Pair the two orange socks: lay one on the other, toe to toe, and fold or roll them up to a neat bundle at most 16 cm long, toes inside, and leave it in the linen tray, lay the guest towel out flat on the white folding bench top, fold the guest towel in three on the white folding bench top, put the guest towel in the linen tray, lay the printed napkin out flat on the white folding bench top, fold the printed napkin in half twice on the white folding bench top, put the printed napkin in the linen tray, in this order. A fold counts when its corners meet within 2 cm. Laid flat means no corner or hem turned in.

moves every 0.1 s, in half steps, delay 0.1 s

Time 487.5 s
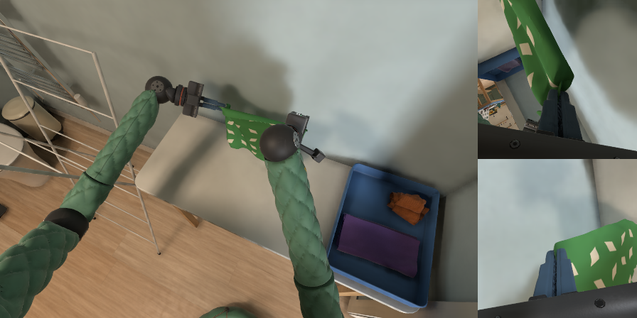C560 R535654363541565564472576441002e539688226 L474662394593534488532436569002e358671295

hold
hold
hold
hold
hold
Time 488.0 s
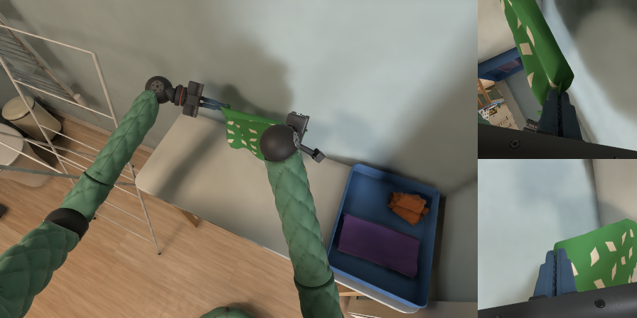C560 R535654363541565564472576441002e539688226 L474662394593534488532436569002e358671295

hold
hold
R507516508502500499500 L505512509501498502500
R511532520503500497500 L511528520504494505500
R513540521503500497500 L511534522504494507500
R510536511504500499500 L507532515504494507500
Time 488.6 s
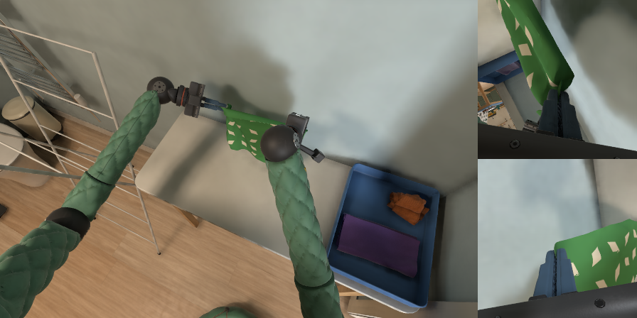C560 R537659366542564565473577441002e540689225 L475666397593536491532435569002e360671296

R504534499504500499500 L500528500502494506500
R496532489506500498500 L496528489502494506500
R491530478 L494526481504496505500
R490530470504500499500 L492526475504496505500
R486532465 L490530470502494506500
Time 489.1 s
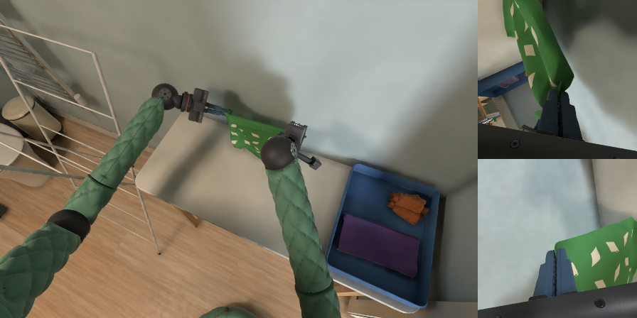C560 R536669364542561567474579444002e540693217 L475674396591541496532435569002e357673292

R485534461502500499500 L490528470502494506500
R483532461504500499500 L487530466502496506500
R484532463e484516463 L487530466504496505500
R484532463501500497500 L487530466
R484534465501500497500 L487526466501498504500
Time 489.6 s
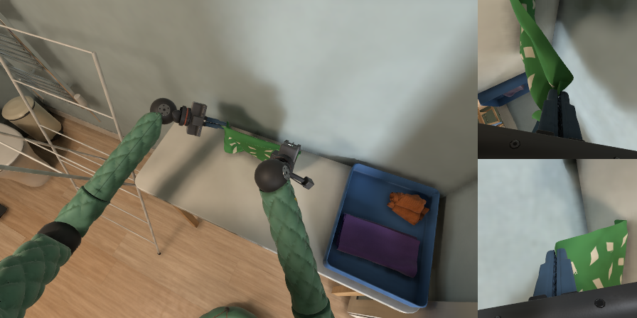C560 R532678355543559568475580446002e537698205 L472683388589545501532435569002e351676284

R487536466 L488528468501496504500
R489534468502500499500 L488528470501496504500
R487534466504500499500 L489528468
R482536464 L487530466503498503500
R482534464502500499500 L484530465503496503500
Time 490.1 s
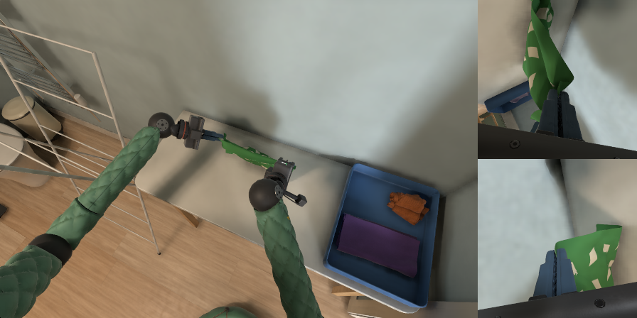C560 R528688346544557569476582447002e536701194 L468692380588548504532435569002e345678276

R484534463 L484530465501496504500
R486532465502500499500 L485532467501498504500
R488532464 L486530469501498504500
R489530466504500499500 L484530470501498504500
R488532468 L484530470501498504500
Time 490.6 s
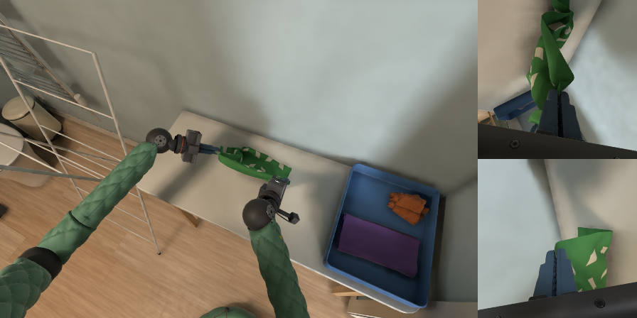C560 R523697337544556570476582448002e534703182 L464700372586550507532435569002e339679267

R486530469 L485532467503496503500
R484530465502500499500 L487532466
R484530465 L486528465501498502500
R484532463 L486528465501498504500e492508469
R484532463502500499500 L486528465501498504500
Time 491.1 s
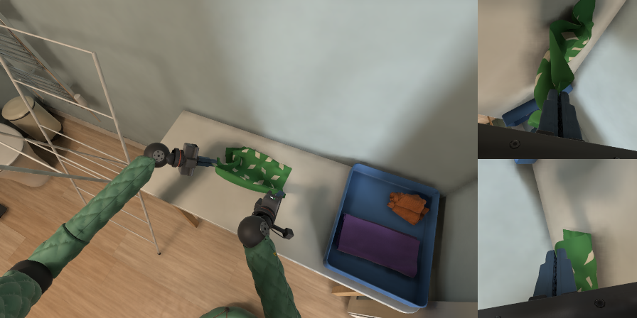C560 R519706329544555571477583450002e532705172 L459709364585552510532435569002e335680258

R484532463 L487528466501498502500
R486530465502500499500 L488526468501496502500
R486528465 L487524466501496504500
R483528461502500499500 L484522465
R483524461 L483516468503498501500
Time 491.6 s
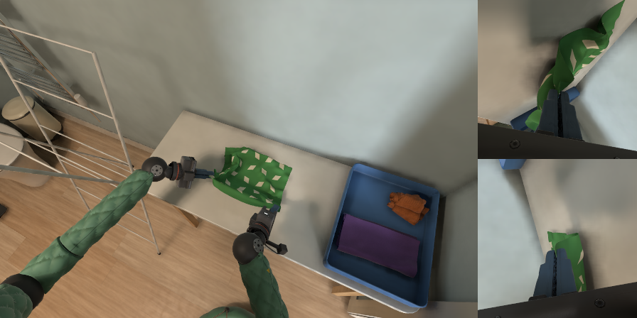C560 R515715320545554572477584451002e530705162 L456717355583555513532435569002e331680249

R486522463 L485514467
R486520465 L487512466
R487516466 L488510468
R489514466 L487510466
R486516463 L486510465
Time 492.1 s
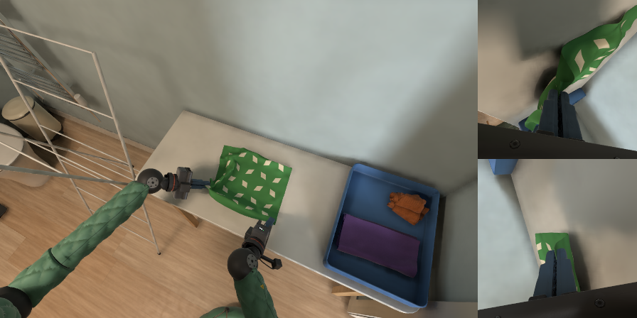C560 R511721311545553572477584451002e529705153 L451721347583555514532435569002e326679242

R484514465 L488508468
R489506478 L491504480
hold
R502498499
hold
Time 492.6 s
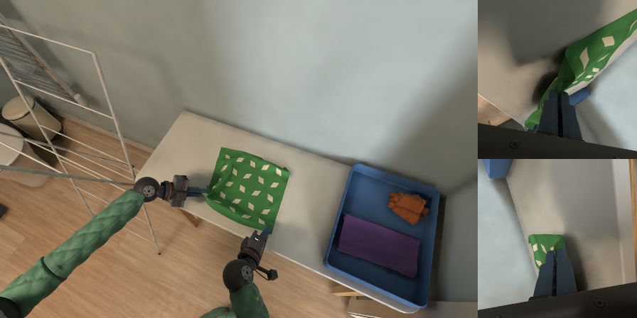C560 R508724305545553572477584451002e528705149 L449723342583555514532435569002e324679239

hold
hold
R501498496 L501498497
R501510497 L502508499
R502524499 L503518501
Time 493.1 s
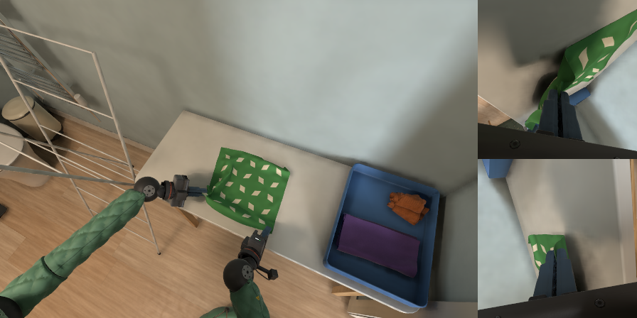C560 R508724305545553572477584451002e528705148 L449724342583555514532435569002e325679239

R503528501e502502508 L504522501e517514501
R500526500 L504522501
R500520500 L502518499
R499516496 L501510496
R497510490 L496504489
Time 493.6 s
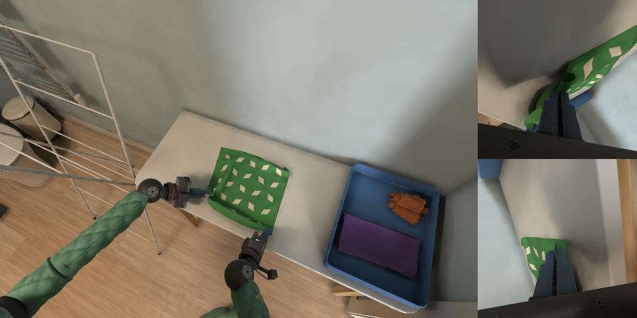C560 R508731306545553572477584451002e528705148 L450730343583555514532435569002e327681238

R494506483502500499500 L492502484
R490504476 L490500476
R489502472 L489500472
R491500480 L492498482
R497500490 L498498492
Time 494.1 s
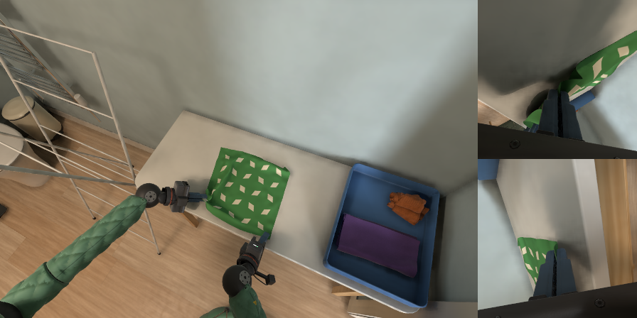C560 R506733301545553572478585452002e527704144 L447731338583555514532435569002e324680234

hold
hold
hold
hold
L499496496
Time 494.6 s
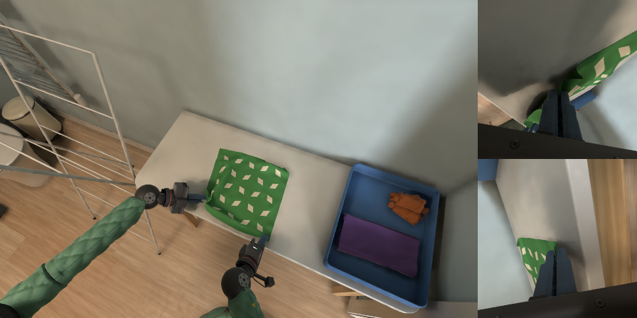C560 R506733301545553572477585452002e527704144 L447731338583555514532435569002e324680234

L499496496
hold
hold
R502496499500500500514 L501496502501500502507
R503494501 L501494504501500502514
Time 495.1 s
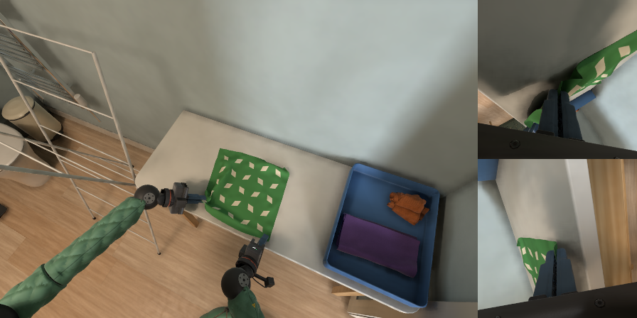C560 R506733301545553572478585452002e527704144 L447731338582555514532435569002e324680234

R502490499 L501492504500500500500
R500490494500500500506 L498492501500500500504
R495488478 L486488502500500500500
R493486465500500500505 L472482505500500500505
R490486457 L465480507
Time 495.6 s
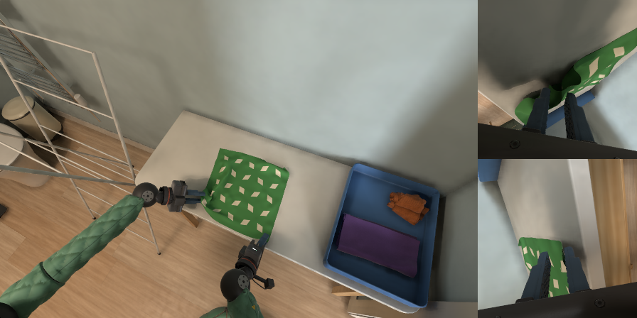C560 R505731298545553572477585452025e527704141 L444729340582555514532435569025e322678235

R492486456e503494472 L466480507500498500500
R500484468497504505500 L475478506495490504500
R509484482495506510503 L482478504490478508503
R510482491493506511500 L486480502487474511500e493496485
R510478491491506511500 L485482501487472511500
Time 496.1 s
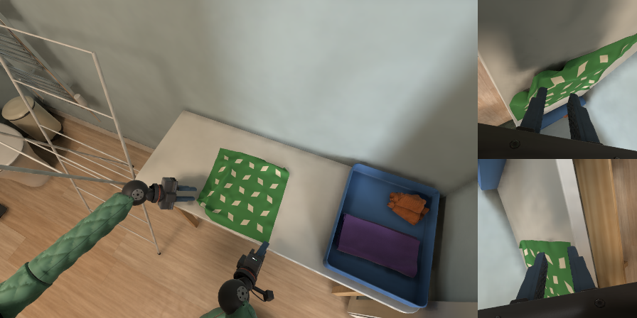C560 R505727291544558568471581449028e526703136 L437724342577560520526441577028e317674233

R510476492492506513500 L486480502487472511500
R512474492492506513504 L487478500486472509504
R512474492491506511500 L489474499486472509500
R513472494493506511500 L490474501487472511500
R516472497494506513500 L492472501487472511500
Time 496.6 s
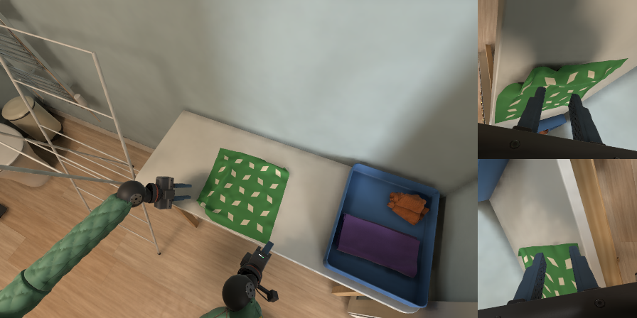C560 R508721289541568561460574445032e524703137 L433719342565570530509454588032e320677228

R516472499492506513504 L492472501487472511504
R516468499491506511500 L491474499487472511500
R518466496493506511500 L492474501487472511500
R518466496494506513500 L491472499487472511500e534524500
R520464498492506513504 L491470497485472511504
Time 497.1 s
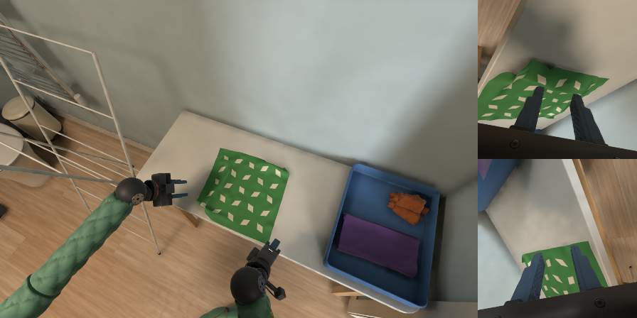C560 R512713289535576554449564443036e522704142 L431712343549580536489465593036e327682225

R521464499491506511500 L492470496487474511500
R520464504493506511500 L495472497489476510500
R511476503 L497480497492484507500
hold
R501498496498500501500
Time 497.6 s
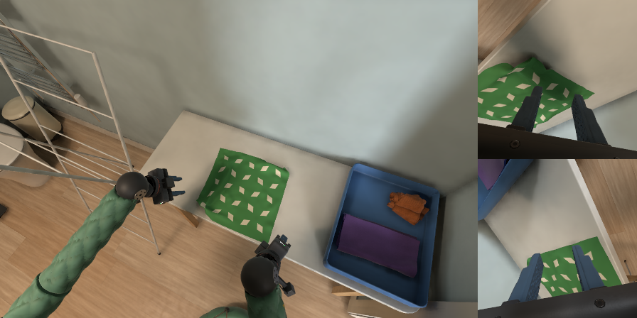C560 R516707290531581549442557442040e521705147 L429707342537586536475473593040e332686227

hold
hold
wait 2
L503498497
L503498497
hold
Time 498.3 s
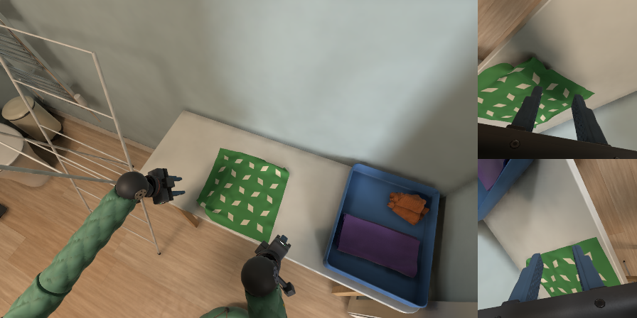C560 R516707290531582548442557441040e520705147 L430707342538586535475473593040e332686227

hold
Re521500508 L501498497
Re556496515
Re581494522
R502498499e584492525
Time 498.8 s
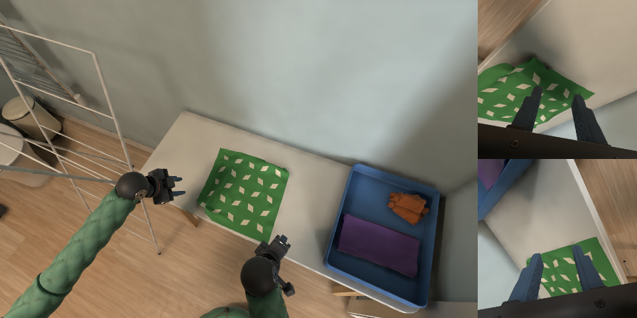C560 R516707290531582548442557441040e530704149 L430707342538586536475472593040e332686227

Re585488529
Re581486530
Re580484531
Re578482533
Re576478534
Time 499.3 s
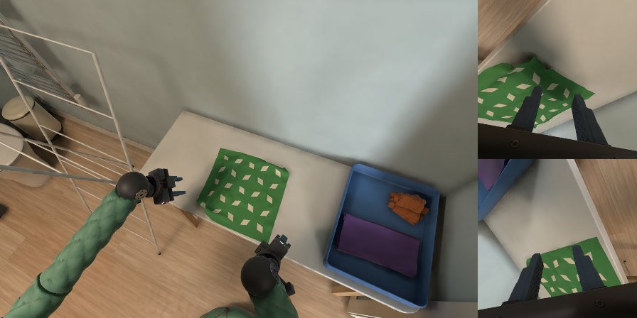C560 R516707290531582549442557442040e552700156 L430707342537586536475473593040e332686227

Re573476535
Re571474538
Re569474538
Re566472540
Re564470540
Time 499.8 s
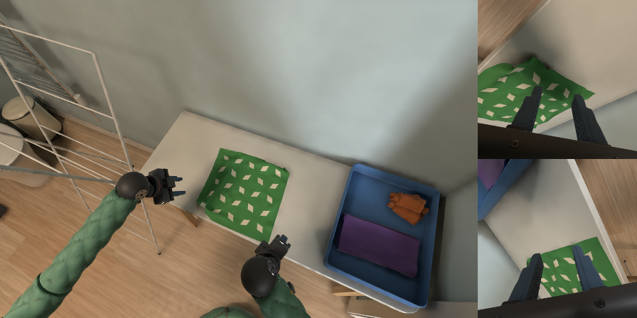C560 R516707290531582549442557442040e571693165 L430707342537586535475473593040e332686227

Re562468543
Re560466541
Re557464545
Re554462543
R501498496e550462543
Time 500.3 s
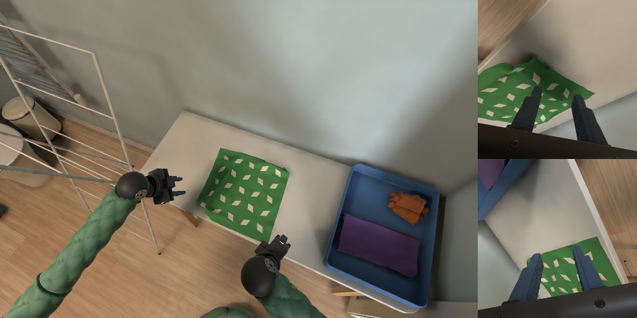C560 R516707290531582549442557442040e586684176 L430707342537586536475473593040e332686227

Re548460543
Re547460546
Re545458546
Re541458548
Re539456548
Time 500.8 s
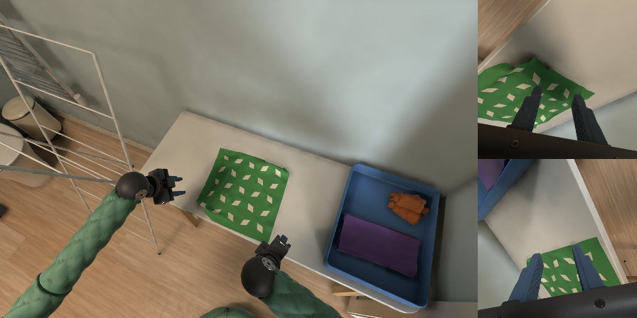C560 R516707290531582549442557442040e598673188 L430707342537586536475472593040e332686227

Re536456547
Re532456546
Re530454547
Re529452549
Re527452550
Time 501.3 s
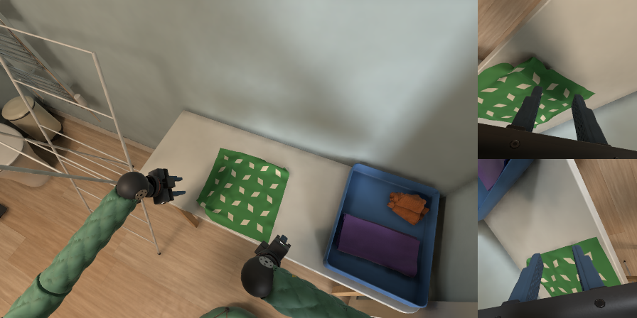C560 R516707290531582549442557442040e607661200 L430707342537586536475472593040e332685227

Re524452549
Re523450549
Re521450550
Re518450549
Re514448548
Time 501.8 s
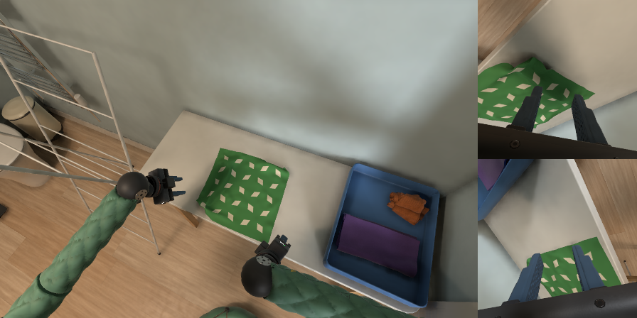C560 R516707290531582549442557441040e613649212 L430707342537586535475473593040e332686227

Re512446551
R501502496
R501502497
hold
hold
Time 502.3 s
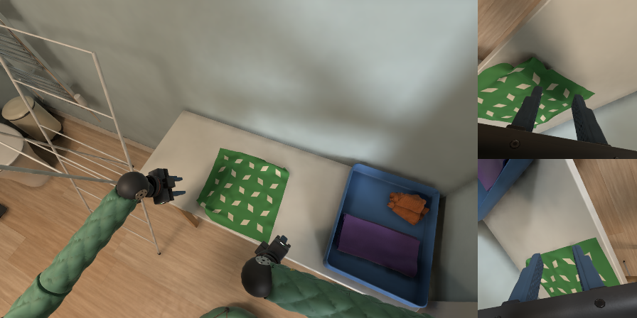C560 R516707289531582548442557441040e613648213 L430707342538586535475473593040e332686227

hold
hold
Re492522482
Re486540463
Re481546456
Re479544456
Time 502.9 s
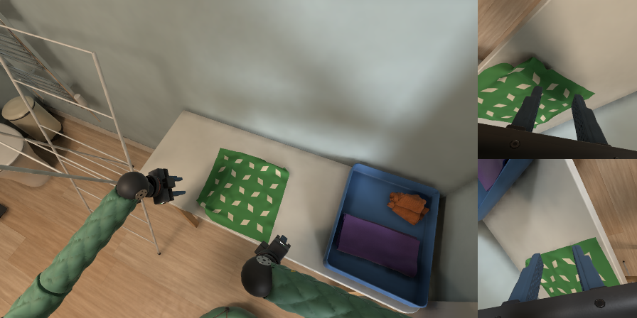C560 R516707289531582548442556441040e610655206 L430707342538586536475473593040e332686227

Re477546457
Re476546457
Re474544458
Re471542457
Re469542457
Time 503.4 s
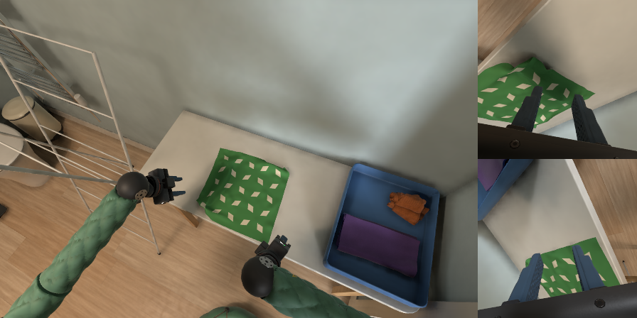C560 R516707289531582548442556441040e604667194 L430707342538586535475473593040e332686227

Re465542459
R499498496e464542461
Re462540462
Re462538462
Re472528471
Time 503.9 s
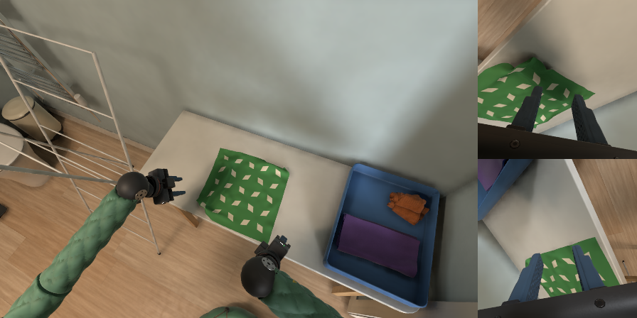C560 R515707289531582548442556441040e594678183 L430707342538586535475473593040e332686227

R501498497
hold
hold
hold
hold
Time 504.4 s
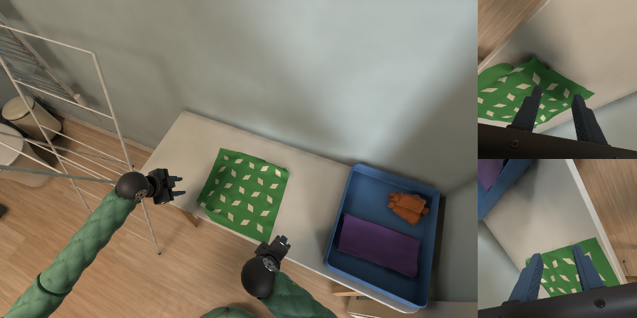C560 R516707289531582548442557441040e593679181 L430707342538586535475473593040e332686227

R472502518499508509500 L491500499497500499500
R444506541495516518500 L481502500495500497500
R429508555492518521500 L473504500495500497500
R431506554492518521500 L473504500495500497500
R431506552493518523500 L477504499495500497500
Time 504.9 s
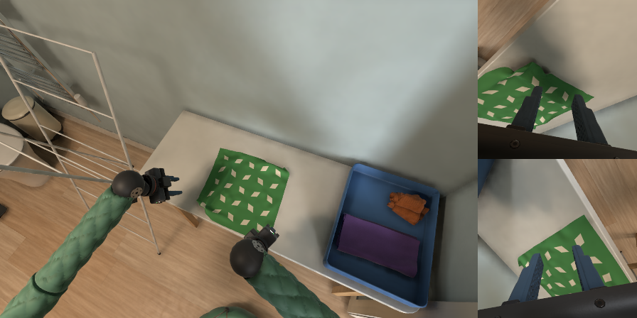C560 R502709300525588541428545447040e577687191 L425709343539586532475476594040e329684227

R435506551495518523500 L478502497494498496500
R435506551495518523500 L480500496494498496500
R431508552495518523500 L480500498495500497500
R430508555494518521500e416514553 L480502498495500497500
R424506558492518521500 L477504499493500498500
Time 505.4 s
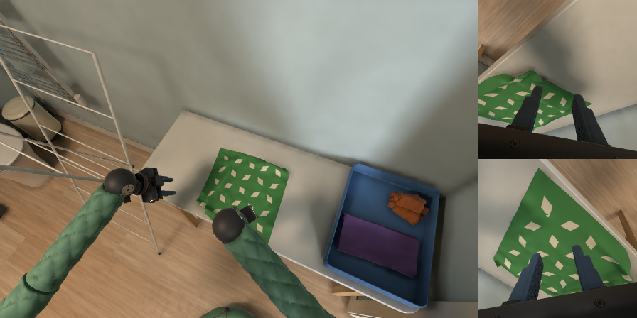C560 R484712315512594532413525459040e554694203 L419710343542586528473482595040e325681226

R429504559493518523500 L477504499493500498500
R437504552494516521500 L480502498495500497500e496498501
R461500530498510513500 L489500497
R488496508
hold
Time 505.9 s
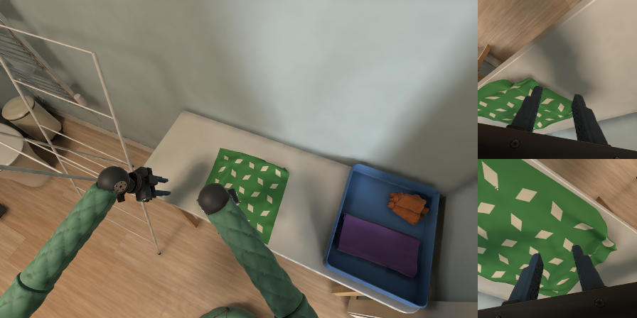C560 R470713326502596527406510468040e539695211 L415711343543587525473487595040e324680225

hold
hold
hold
L497498499
hold
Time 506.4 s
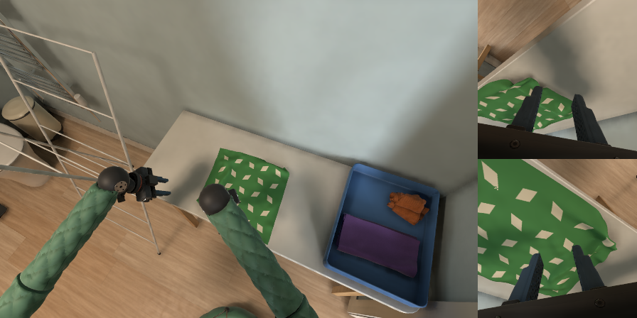C560 R470713326502596527406511468040e539695211 L415711343543587525473486595040e324680225

hold
hold
R489504510496512501500 L496502499497500499500
R472512524492524502503 L492510501497502497500
R462514531491528505500 L489514504497502497500
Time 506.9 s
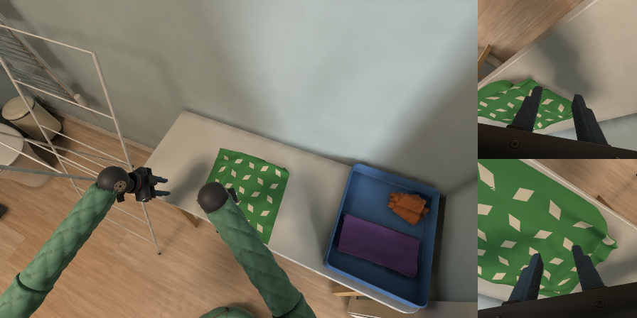C560 R468714328503597524403509476040e533695214 L414712344544587523473488596040e323680225

R464516531491528505500 L489514504495502497500
R469514529490528503495 L490512501495502497500
R471514526490528503500 L491510499495502497500
R471512526491528505500e441486538 L491510499497502497500
R470512525491526505500e462480544 L492510501497502497500
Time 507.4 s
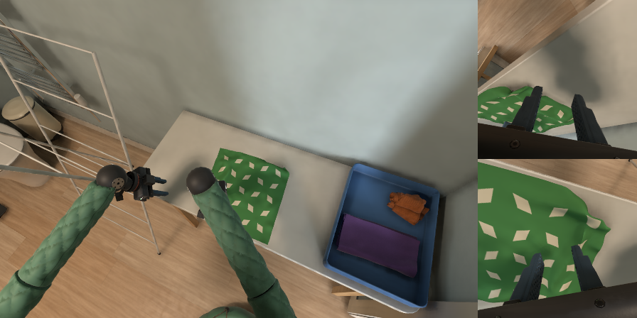C560 R459719337504599514400504501038e517694221 L411717345547586519475493597040e322679226

R480506515494516502500e505476547 L496506499
R495500504498506501500e542476543
Re557474540
Re557472540
Re554468543
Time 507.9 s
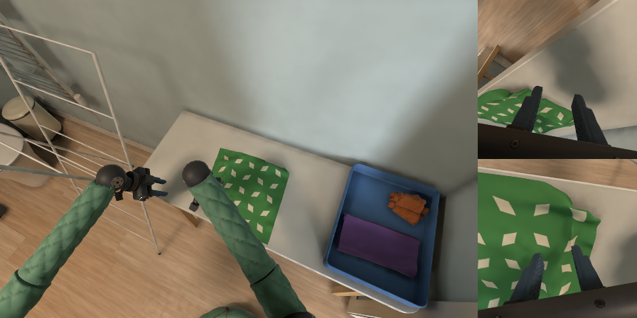C560 R456721339504599511400503508038e526688231 L410718345548586518475494597040e322679226

Re552466544
Re550464545
Re548460545
Re546458544
R501496497501500502503e542456545
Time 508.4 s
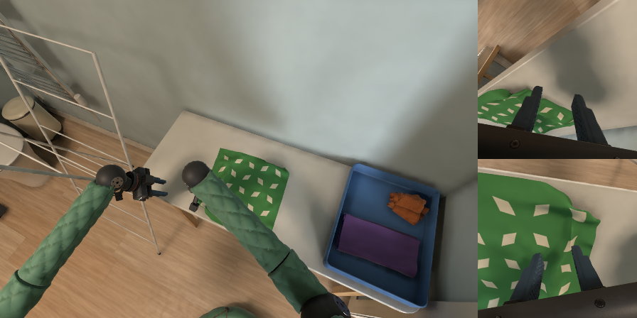C560 R456721339504599511400503508038e541679241 L410718345548586518475494597040e322679226

R489502506497508503500e516460548 L497502497497502499500
R477506520493520504500e474472544 L491508499
R465510528490526503497 L488512502497502497500
R463512527490528503500 L489512504495502497500
R464516524491528505500 L489510504495502497500
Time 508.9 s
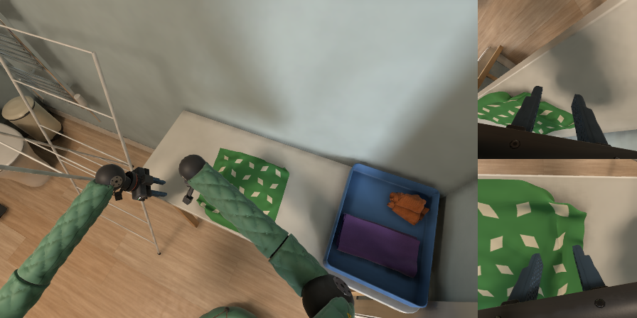C560 R450723345503600505403502525037e535673250 L408721346549586514477497597040e321678227

R468514525491528505500 L490510501497502497500
R480508515495520504500 L495506497
R491500505
R501498497500502500500 L501496497
hold
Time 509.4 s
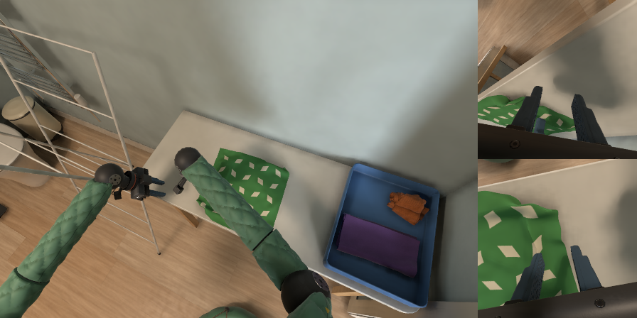C560 R445726349501600500408501539037e527673251 L406723346551585512477499597040e321678227

R499498498500500500503
R504514501
R514538504500500500496
R515544501e496498501
R510532499
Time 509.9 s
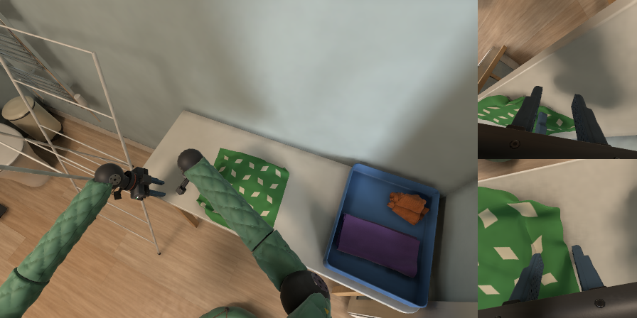C560 R447733350501600499408501539034e526674251 L406723346551585512477499597040e321678227

R505520496
R503516495
R502510493
R503504495502500499494
R503504495
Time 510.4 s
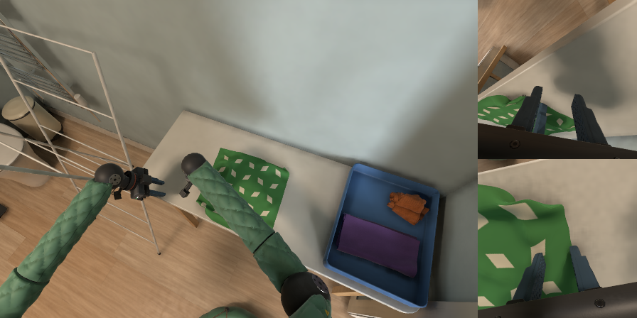C560 R447736349501600500408501539028e527675250 L406722346551585512477499597040e321678227

R506504494500500500495
hold
R508504493500500500495
R508504493
R511504494499500498493
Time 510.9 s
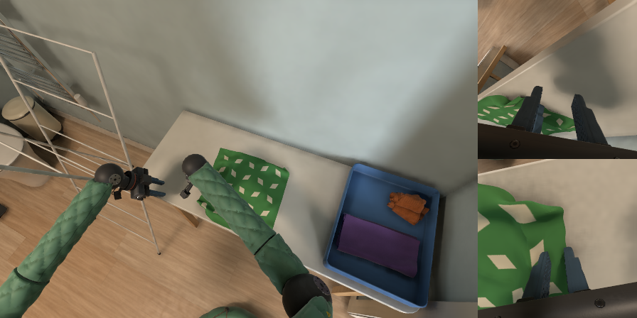C560 R448736349500600500408500539019e528675249 L406723346551585512477499597040e321678227

R509504495
R509504495499500498496
R509504495
R511504494500500500497
R511504494
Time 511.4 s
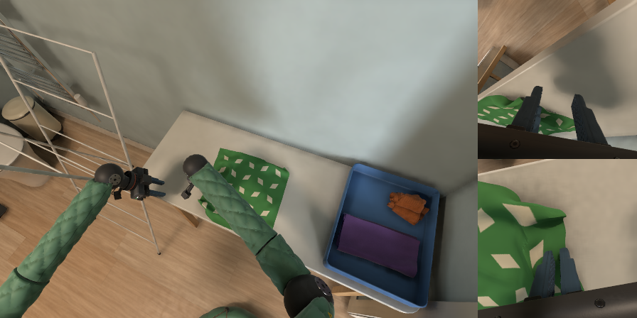C560 R449736348501600500408501539002e529675249 L406723346551585512477499597040e321678227

R511504494500500500495
R509504495
R509504495499500498500
hold
hold
